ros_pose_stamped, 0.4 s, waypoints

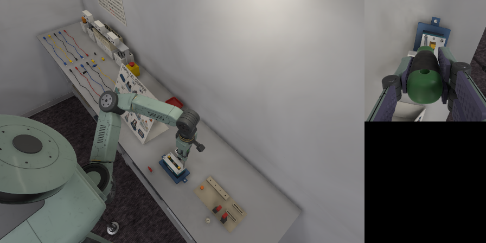R 590 -144 235, 0 0 -100, -99 -11 0, 31. Base. Camera 232 -424 1094, 45 39 -81, 68 -73 3
pose: {position: {x: 0.5895, y: -0.1441, z: 0.2355}, orientation: {x: 0.744, y: -0.669, z: 0.000, w: 0.000}}
gripper: {position: 0.0307}
base: {forward: 0.0000, left: 0.0000, turn_left: 0.000}

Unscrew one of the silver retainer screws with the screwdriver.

pose: {position: {x: 0.5892, y: -0.1442, z: 0.2315}, orientation: {x: 0.959, y: -0.283, z: -0.001, w: -0.001}}
gripper: {position: 0.0004}
base: {forward: 0.0000, left: 0.0001, turn_left: 0.000}
